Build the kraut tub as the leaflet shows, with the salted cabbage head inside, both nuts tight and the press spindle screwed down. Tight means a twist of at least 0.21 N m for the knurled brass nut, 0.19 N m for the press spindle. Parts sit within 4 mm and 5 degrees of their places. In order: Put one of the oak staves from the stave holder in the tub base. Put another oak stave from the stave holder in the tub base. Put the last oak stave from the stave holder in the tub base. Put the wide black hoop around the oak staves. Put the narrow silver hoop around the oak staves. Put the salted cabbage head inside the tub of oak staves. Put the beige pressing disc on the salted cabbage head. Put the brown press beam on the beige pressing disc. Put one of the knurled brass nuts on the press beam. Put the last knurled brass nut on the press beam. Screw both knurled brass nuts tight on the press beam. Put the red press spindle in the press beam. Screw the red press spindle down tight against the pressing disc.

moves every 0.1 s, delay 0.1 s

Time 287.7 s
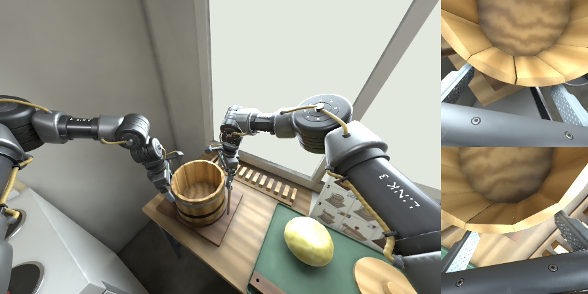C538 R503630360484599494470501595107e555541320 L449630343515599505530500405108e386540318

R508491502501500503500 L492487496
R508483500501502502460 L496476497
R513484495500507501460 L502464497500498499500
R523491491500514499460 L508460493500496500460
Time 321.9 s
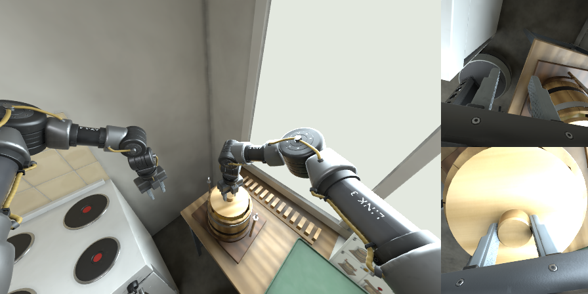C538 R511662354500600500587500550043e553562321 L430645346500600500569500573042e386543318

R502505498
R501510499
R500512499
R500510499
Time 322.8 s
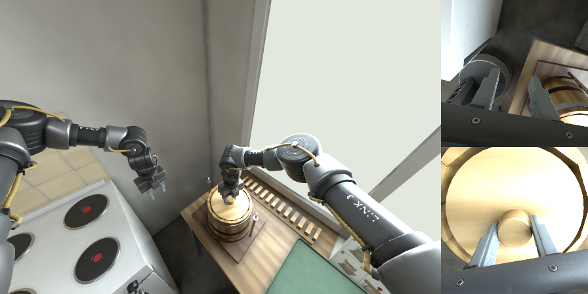C538 R512668353500600500587500550043e553566320 L430645346500600500569500573042e386543318

R499507501
R499510501
R500511500
R500509500
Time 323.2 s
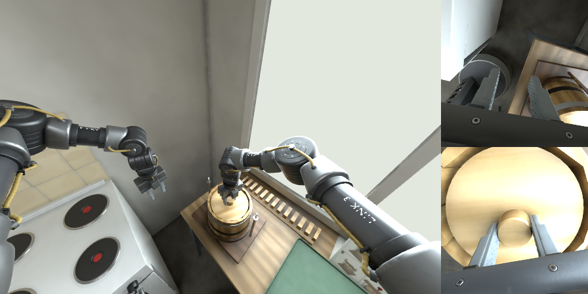C538 R512671354500600499587500550043e551568320 L430645346500600500569500573042e387543318

R500506500
hold
hold
hold
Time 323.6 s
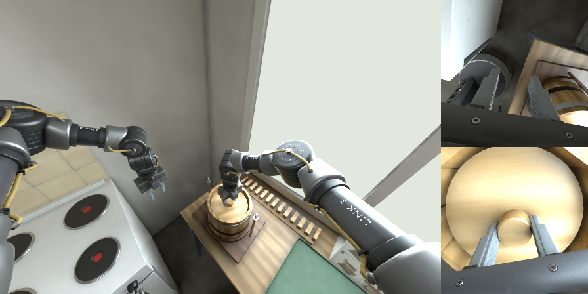C538 R511673354500600500586500550043e551570320 L430645347500600500569500573042e386543319

R500499500500500500500
hold
hold
hold
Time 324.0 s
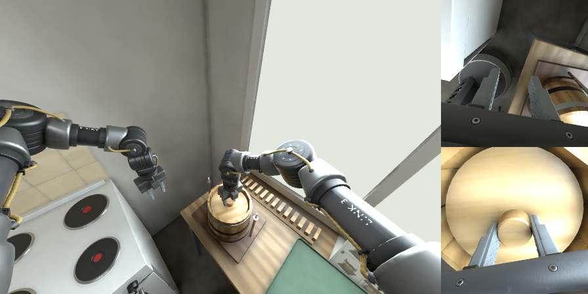C538 R511673354500600500587501550043e551570320 L430645346500600500569500573042e386543318

R500500500500500500520
hold
hold
hold
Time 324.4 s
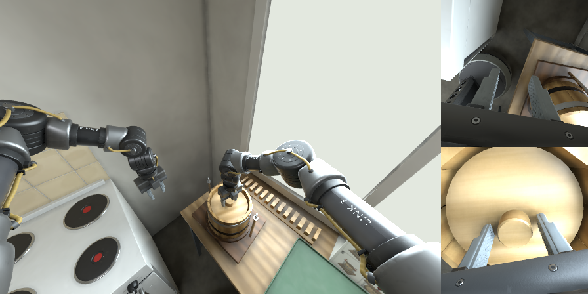C538 R511673354499600500587501550063e551570320 L430645347500600500569500573042e387543319

L500500500500500500513
R500495499 L503502497500499500500
R500489499 L508506494500496500500
R502481499 L518513487500492500500
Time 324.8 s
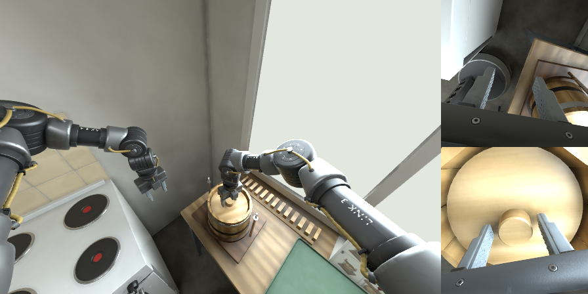C538 R511672354500600500587501550063e551570320 L431646346500600500568500574055e387543319

R506475498500500499500 L527519479500488500500e511524509
R517475496500501499500 L535524473500485501500e519530513
R530482492500502500500 L540528470500482500500
R542486488500503501500 L543529468500481500500
